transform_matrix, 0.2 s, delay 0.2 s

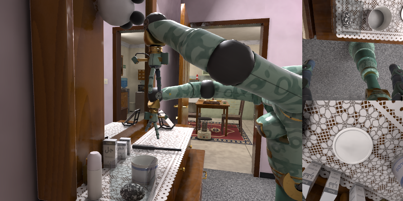R 508 -93 112, 7 6 -100, -63 78 0, 83, tips 0 -65 87, 0 64 88. L 420 190 324, 0 0 -100, 0 -100 0, 83, tips 0 50 96, 0 -49 97. Camera 267 764 352, 27 -96 -10, -96 -28 1
right matrix: -0.773 -0.631 0.068 0.508 -0.628 0.776 0.058 -0.093 -0.089 0.002 -0.996 0.112; gripper: 0.083; thumb: 0.000 -0.065 0.087; index: 0.000 0.064 0.088
left matrix: 1.000 0.001 -0.002 0.420 0.001 -1.000 -0.003 0.190 -0.002 0.003 -1.000 0.324; gripper: 0.083; thumb: 0.000 0.050 0.096; index: 0.000 -0.049 0.097

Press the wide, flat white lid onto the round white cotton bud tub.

right matrix: -0.704 -0.707 0.073 0.512 -0.702 0.708 0.076 -0.090 -0.105 0.003 -0.994 0.062; index: 0.000 0.064 0.087
left matrix: 1.000 0.001 0.000 0.420 0.001 -1.000 -0.003 0.190 0.000 0.003 -1.000 0.324
